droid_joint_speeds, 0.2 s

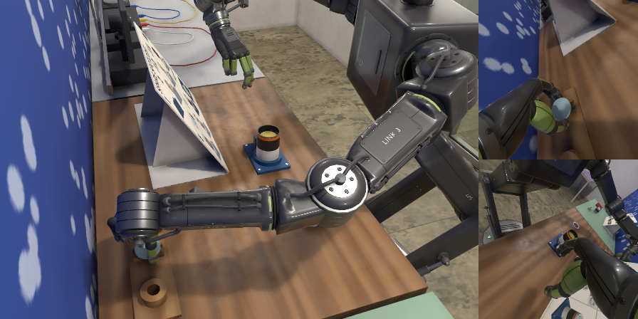R joints 101 52 -101 100 -47 78 100, 395 -178 143, 0 0 -100, -53 85 0, 76, tips 14 1 124, 23 92 125, 6 93 125, -10 40 66, -22 39 59. L joints 70 38 -59 43 100 -76 -69, 611 317 33, 0 0 -100, -41 91 0, 45, tips 15 -16 125, 24 -77 125, 6 -76 125, -10 -42 56, -22 -42 51. Torso joints 359. Base. Camera 464 843 658, -6 -78 -62, -100 8 0

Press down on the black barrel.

[0.00, 0.00, 0.00, 0.00, 0.00, 0.00, 0.00, 0.21, 0.000, 0.000, 0.000, 0.000, 0.000, 0.000, 0.000, 0.000, 0.000, 0.000, 0.000, 0.000, 0.000, 0.000, 0.000, 0.01, 0.00, 0.00, -0.01, 0.00, -0.01, -0.01, 0.69, 0.000, 0.000, 0.000, 0.000, 0.000, 0.000, 0.000, 0.000, 0.000, 0.000, 0.000, 0.000, 0.000, 0.000, 0.000, 0.000, 0.000, 0.000, 0.00]
